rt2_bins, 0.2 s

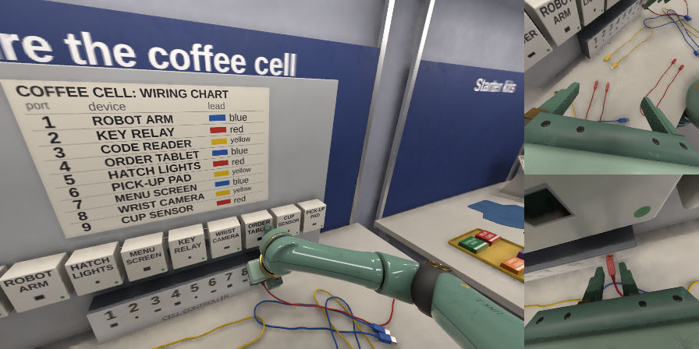R 563 -211 63, 48 -1 -87, -4 -100 -1, 27. L 425 316 215, 29 -57 -77, -89 -45 0, 110. Base. Head -24 20. Camera 173 -37 541, 86 -38 -34, -40 -92 0

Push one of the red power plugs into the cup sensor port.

0 124 128 135 128 128 128 192 128 128 128 128 128 128 0 128 128 128 128 128
